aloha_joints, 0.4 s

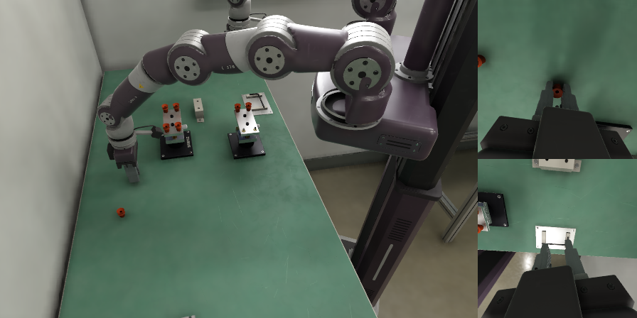R joints 2 26 35 93 0 26 -47, 435 -204 992, 0 0 -100, 71 -70 0, 27. L joints 7 88 3 43 0 46 23, 595 250 840, 0 0 -100, 49 -87 0, 18. Torso joints 834. Base. Camera 74 808 1554, 25 -69 -68, -94 -34 -1
[0.114, 1.531, 0.052, 0.748, 0.001, 0.809, 0.397, 0.19, 0.041, 0.455, 0.613, 1.629, -0.004, 0.446, -0.828, 0.29, 0.834, 0.000, 0.000, 0.000]

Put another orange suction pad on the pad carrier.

[0.114, 1.518, 0.056, 0.759, 0.001, 0.810, 0.397, 0.11, 0.041, 0.456, 0.613, 1.629, -0.004, 0.445, -0.829, 0.29, 0.834, 0.000, 0.000, 0.000]
